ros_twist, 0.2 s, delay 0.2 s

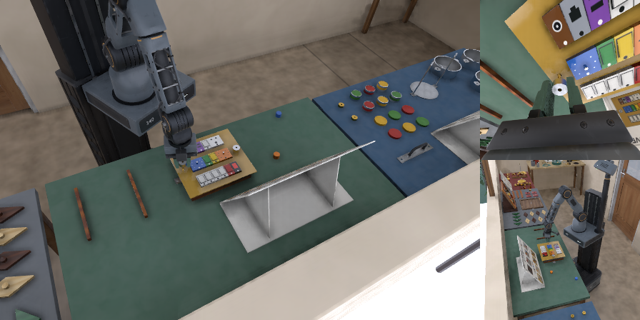R 386 -104 98, 0 0 -100, 69 72 0, 25. Base. Camera 878 -543 919, -33 53 -78, 80 59 6

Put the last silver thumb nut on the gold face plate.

twist: {linear: {x: 0.000, y: -0.005, z: -0.016}, angular: {x: 0.00, y: 0.00, z: 0.00}}
gripper: {position: 0.016}
cmd_vel: {linear: {x: 0.000, y: 0.000}, angular: {z: 0.00}}
